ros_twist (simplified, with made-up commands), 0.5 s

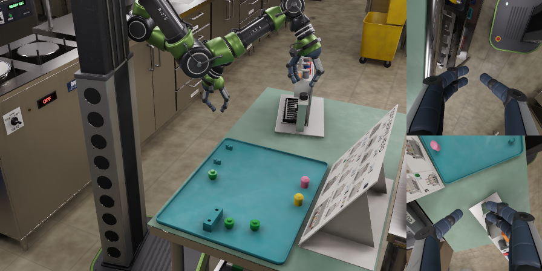R 582 14 1161, 1 -1 -100, -89 46 -1, 42, tips 0 -30 145, 12 29 146, -12 29 147. L 249 228 910, 19 1 -98, -98 -4 -19, 20, tips 0 19 145, 12 -18 147, -12 -18 147. Base. Camera 594 -1400 1772, -21 83 -51, 97 24 0

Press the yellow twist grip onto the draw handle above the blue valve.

right_twist: {linear: {x: 0.020, y: -0.212, z: -0.091}, angular: {x: 0.03, y: 0.03, z: -0.43}}
right_gripper: {position: 0.042}
right_thumb: {thumb_x: 0.000, thumb_y: 0.000, thumb_z: 0.000}
right_index: {index_x: 0.000, index_y: 0.000, index_z: 0.000}
right_middle: {middle_x: 0.000, middle_y: 0.000, middle_z: 0.000}
left_twist: {linear: {x: 0.000, y: 0.000, z: 0.000}, angular: {x: 0.00, y: 0.00, z: 0.00}}
left_gripper: {position: 0.021}
left_thumb: {thumb_x: 0.000, thumb_y: 0.000, thumb_z: 0.000}
left_index: {index_x: 0.000, index_y: 0.000, index_z: 0.000}
left_middle: {middle_x: 0.000, middle_y: 0.000, middle_z: 0.000}
cmd_vel: {linear: {x: 0.000, y: 0.000}, angular: {z: 0.000}}
